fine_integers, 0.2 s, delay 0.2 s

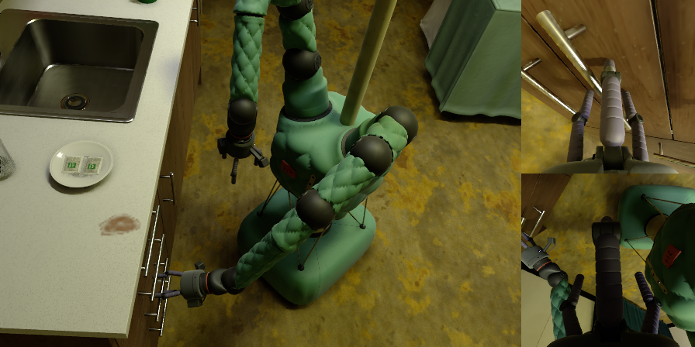R 359 -103 740, 0 0 -100, -82 -57 0, 102. L 725 -45 514, 66 -66 -34, 24 -24 94, 56. Camera 983 510 1822, -48 -40 -78, -72 69 8
35938,-10342,73990,27807,-14597,42,10170,72457,-4504,51421,18078,7510,5218,5641

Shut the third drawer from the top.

35915,-10271,73967,27804,-14582,48,10170,72310,-4277,51389,18078,7518,5216,5642
